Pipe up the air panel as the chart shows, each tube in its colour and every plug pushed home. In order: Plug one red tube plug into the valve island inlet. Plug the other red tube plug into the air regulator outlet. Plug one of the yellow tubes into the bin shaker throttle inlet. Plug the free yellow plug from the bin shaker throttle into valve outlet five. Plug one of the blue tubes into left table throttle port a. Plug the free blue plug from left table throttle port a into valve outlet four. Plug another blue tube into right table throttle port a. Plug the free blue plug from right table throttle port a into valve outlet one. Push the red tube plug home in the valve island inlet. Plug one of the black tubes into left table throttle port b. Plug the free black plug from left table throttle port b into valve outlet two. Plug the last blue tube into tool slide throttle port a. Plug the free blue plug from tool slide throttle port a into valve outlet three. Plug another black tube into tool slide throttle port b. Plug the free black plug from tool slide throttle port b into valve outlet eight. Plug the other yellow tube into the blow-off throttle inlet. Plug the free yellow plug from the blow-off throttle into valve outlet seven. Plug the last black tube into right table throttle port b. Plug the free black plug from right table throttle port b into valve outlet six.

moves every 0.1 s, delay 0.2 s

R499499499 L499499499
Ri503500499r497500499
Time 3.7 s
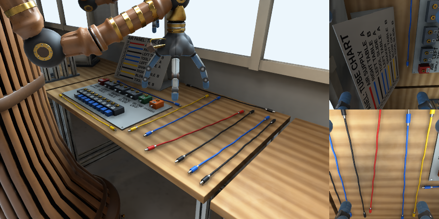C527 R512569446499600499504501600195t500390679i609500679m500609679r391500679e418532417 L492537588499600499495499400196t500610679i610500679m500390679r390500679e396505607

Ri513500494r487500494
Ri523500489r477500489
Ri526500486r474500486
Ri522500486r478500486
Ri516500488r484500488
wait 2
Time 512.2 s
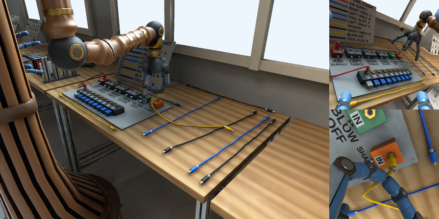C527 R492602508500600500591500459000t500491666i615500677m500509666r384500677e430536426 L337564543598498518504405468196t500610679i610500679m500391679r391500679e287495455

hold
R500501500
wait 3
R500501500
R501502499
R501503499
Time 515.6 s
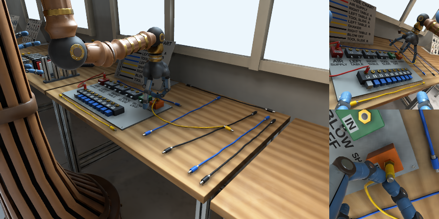C527 R492608510500600501591500459000t500491665i615500677m500509665r384500677e430537427 L337564543598498518504405468196t500610679i610500679m500391679r391500679e287495455

R500504500
hold
hold
R500503499
R500502499
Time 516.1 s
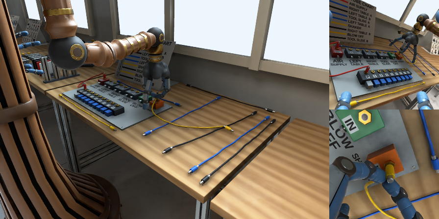C527 R492609510500600501591500459000t500491665i615500677m500509665r384500677e430537427 L337564543598498518504405468196t500610679i610500679m500391679r391500679e287495455

R500501499
R500500499
R500499498
R500498498
hold
R500499499
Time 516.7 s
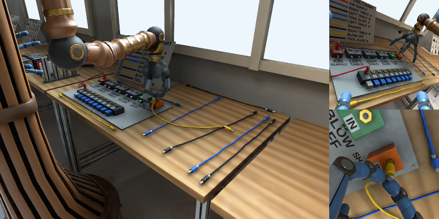C527 R492608509500600501591500459000t500491665i615500677m500509666r384500677e430537427 L337564543598498518504405468196t500610679i610500679m500391679r391500679e287495455

hold
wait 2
Rt500513489i503500499m500482485r497500499
Rt500505493i515500493m500492491r487500493
R501501500t500496496i519500490m500503496r475500485
Rt500493497i522500486m500507497
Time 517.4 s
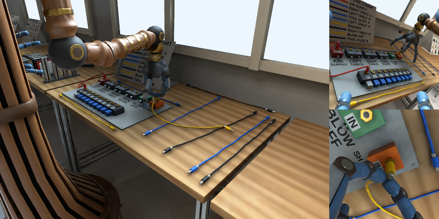C527 R492607509500600500591500459000t500491666i617500676m500509666r383500676e430537427 L337564543598498518504405468196t500610679i610500679m500391679r391500679e287495455

Rt500493499i516500489m499507499r485500489
R500499500i513500490m499506500r490500492
Rt500499500m500502500
hold
Rt500501500
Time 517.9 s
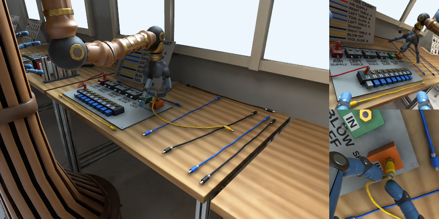C527 R492607509500600500591500459013t500483663i644500660m500516662r357500660e430537427 L337564543598498518504405468196t500610679i610500679m500391679r391500679e287495455

R500499500
R500498500
R500497500
R500496500
R500495500
R500493500
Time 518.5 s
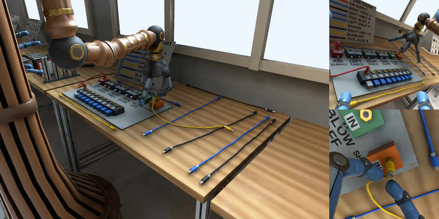C527 R492607509500600500591500459012t500484663i645500658m500516662r354500657e430537427 L337564543598498518504405468196t500610679i610500679m500391679r391500679e287495455

R500491499
R500491499
R500494500
R500496501
hold
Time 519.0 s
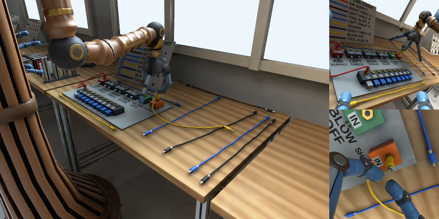C527 R492603509500600500591500459012t500484663i645500658m500516662r354500657e430537427 L337564543598498518504405468196t500610679i610500679m500391679r391500679e287495455

hold
hold
R500500501t500505500m500496500
R500500502
R501499503t500505500m500496500
R501499504t500505500m500495500
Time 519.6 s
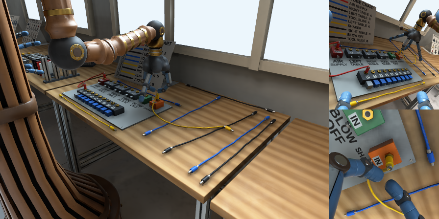C527 R492602509500600500591500459009t500487663i645500658m500515662r354500657e430537427 L337564543598498518504405468196t500610679i610500679m500391679r391500679e287495455

R501499505t500504500
R502500504t500504500m500495500
R502500504t500499500m500499500
R502500503t500502498i499500501m500496497r503500503
R501500503t500504497i495500505m500494496r507500506
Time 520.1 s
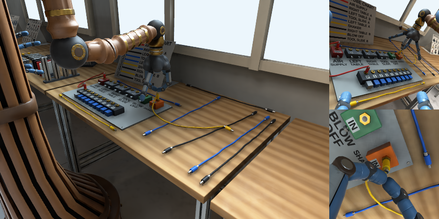C527 R493602512500600500591500459000t500492663i645500658m500509663r354500657e430537430 L337564543598498518504405468196t500610679i610500679m500391679r391500679e287495455

R501499502i492500507r507500506
Ri491500507m500495497r508500506
Ri492500506r508500506
Ri494500504r508500506
Ri493500505r508500505
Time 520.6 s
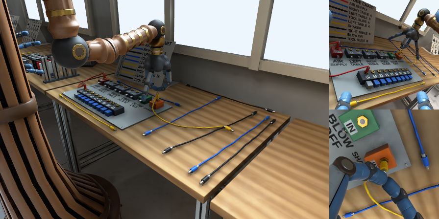C527 R494601513500600500591500459000t500493663i637500665m500508663r362500664e430537432 L337564543598498518504405468196t500610679i610500679m500391679r391500679e287495455

Ri493500505r508500505
R500502500i493500504r507500504
R499503500i497500502r507500504
R499504500r506500503
R500505500i498500501
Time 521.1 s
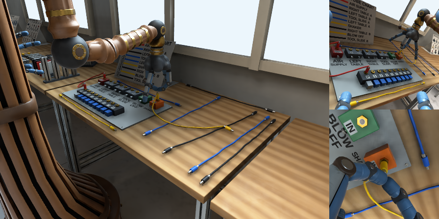C527 R494602513500600500591500459000t500493663i627500672m500508663r373500672e430537432 L337564543598498518504405468196t500610679i610500679m500391679r391500679e287495455

R500506500i499500501
R500505501i499500500r501500501
R500505500i499500500
R500507499i501500499
R500508499i498500501
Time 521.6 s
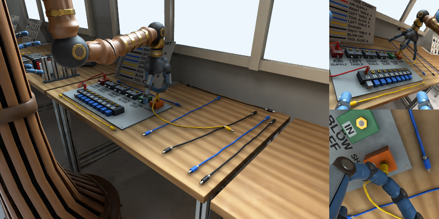C527 R494604513500600501591500459000t500494662i626500673m500508662r378500674e430537432 L337564543598498518504405468196t500610679i610500679m500391679r391500679e287495455

R500508499i497500502
R500507499i497500502
R500507499i498500501
hold
R501507499
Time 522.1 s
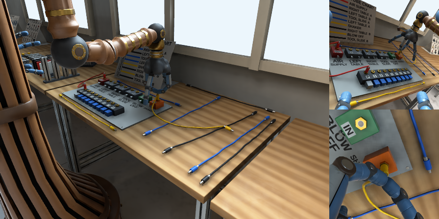C527 R493605513500600501591500459000t500494661i623500674m500508661r379500675e430537432 L337564543598498518504405468196t500610679i610500679m500391679r391500679e287495455

Ri499500500
hold
Ri499500500
hold
Rt500502500m500496499
R500504499t500498501i507500497m500499500r494500496
R500500499t500492502i517500489m500506501r484500490
R501494500t500488502i522500485m500510502r484500490
R501488500500501500500t500488502i518500486m500510502r484500489
R506481495500505500500t500493501i511500491r488500490
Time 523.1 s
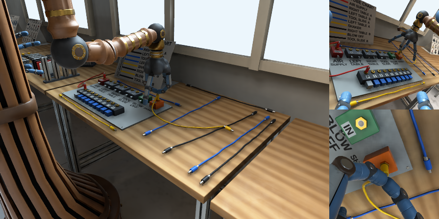C527 R494605513500600501591500459000t500492661i628500671m500509661r373500672e430537432 L337564543598498518504405468196t500610679i610500679m500391679r391500679e287495455

R513478488500509500500t500498500
R523481480500512500500
R531486474500513500500
R534493473500514501500
R534499474500515500500
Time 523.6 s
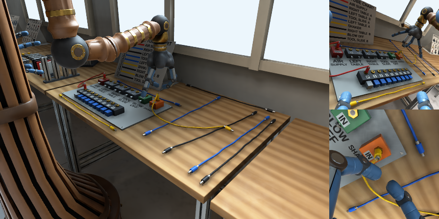C527 R499596508500600501585500448018t500481663i645500658m500518663r355500658e429537432 L337564543598498518504405468196t500610679i610500679m500391679r391500679e287495455

R534503475499515500500
R535505474499515500500
R536505475500515499500
R536506474500516499500
R535506474499516499500
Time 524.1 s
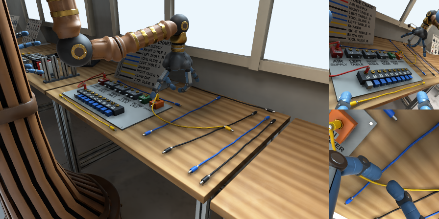C527 R518595494499600501568502427018t500481663i646500658m500519663r354500657e431537440 L337564543598498518504405468196t500610679i610500679m500391679r391500679e287495455

R534506474499515499500e511496528
R533506475499515499500
R531507478499515499500
R530508478499513498500
R529509479499511498500
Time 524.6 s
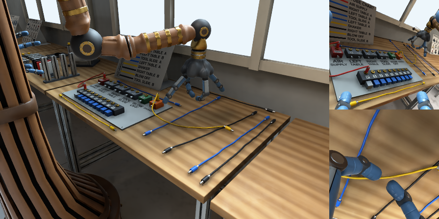C527 R537599480499600502544502410018t500481663i646500657m500519663r354500657e438535455 L337564543598498518504405468196t500610679i610500679m500391679r391500679e287495455

R528512478499510499500
R528515478499509499500
R527516480499509498500
R523516483499509498500
R515516488499508499500
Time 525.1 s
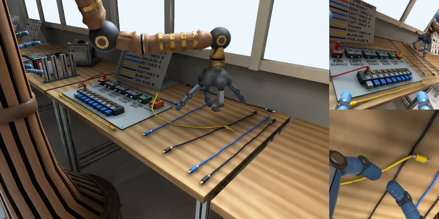C527 R553605467499600501523502403018t500481663i646500657m500519663r354500657e451530467 L337564543598498518504405468196t500610679i610500679m500391679r391500679e287495455

R508515493499507499500
R503515498
R499514500
R498511501500500499500
R499507500
